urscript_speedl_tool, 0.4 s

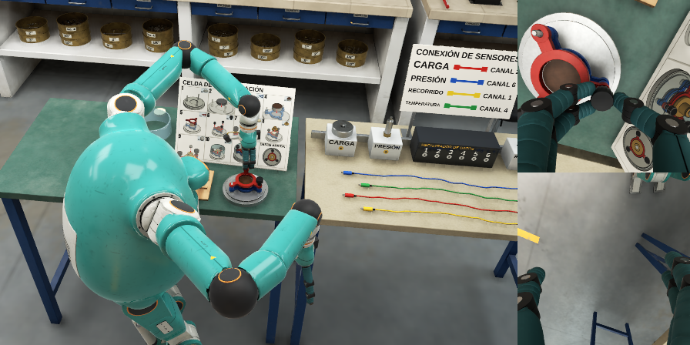R 144 1099 838, 0 100 0, -42 0 91, 126, tips 0 -75 146, 12 74 147, -12 74 147. L 6 1176 1381, -1 100 -2, -20 2 98, 17, tips 0 18 146, 12 -17 147, -12 -16 146. Base. Camera 1260, 3 66 75, 100 -4 0

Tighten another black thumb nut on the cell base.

speedl(in_tool([0.000, 0.000, 0.000, 0.00, 0.00, 0.00]), a=5) # right
rq_move(0) # right
set_thumb([0.000, 0.000, 0.000]) # right
set_index([0.000, 0.000, 0.000]) # right
set_middle([0.000, 0.000, 0.000]) # right
speedl(in_tool([-0.004, 0.000, 0.002, -0.03, 0.03, 1.63]), a=5) # left
rq_move(251) # left
set_thumb([0.000, 0.000, 0.000]) # left
set_index([0.000, 0.000, 0.000]) # left
set_middle([0.000, 0.000, 0.000]) # left
set_base([0.000, 0.000, 0.000])
